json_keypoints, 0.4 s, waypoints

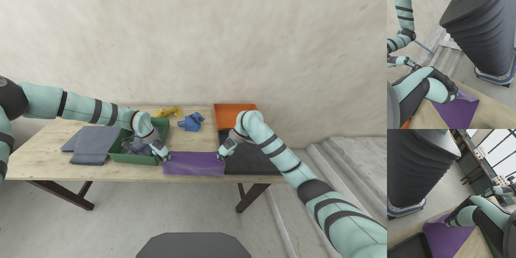R 422 -134 940, 4 -8 -100, -42 90 -8, 0, tips 8 36 105, 15 40 104, 4 37 105. L 422 137 940, 6 13 -99, 42 90 14, 0, tips 12 -36 103, 17 -45 105, 3 -45 104. Base. Head 0 40. Camera 116 0 1429, 71 0 -70, 0 -100 0
{"right": {"points": [418.0, -124.4, 1059.6, 426.5, -142.7, 940.9, 418.0, -124.7, 939.2], "thumb": [8.4, 36.4, 105.0], "index": [14.8, 39.8, 104.5], "middle": [3.7, 37.4, 105.2]}, "left": {"points": [414.6, 121.7, 1058.9, 425.9, 145.9, 941.5, 417.5, 127.9, 938.7], "thumb": [12.4, -35.8, 102.8], "index": [17.0, -45.3, 105.0], "middle": [3.3, -45.2, 104.3]}, "base": [0.0, 0.0, 0.000], "head": [0.000, 0.699]}

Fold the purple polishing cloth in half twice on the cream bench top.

{"right": {"points": [422.5, -124.5, 1057.1, 431.2, -142.7, 938.4, 422.7, -124.7, 936.7], "thumb": [13.8, 51.1, 100.9], "index": [16.1, 30.3, 101.2], "middle": [3.4, 34.4, 103.6]}, "left": {"points": [418.4, 121.7, 1055.5, 429.7, 146.2, 938.1, 421.2, 127.6, 935.3], "thumb": [13.8, -42.2, 100.5], "index": [16.8, -39.5, 102.7], "middle": [3.2, -43.7, 103.2]}, "base": [-0.2, 0.0, 0.000]}
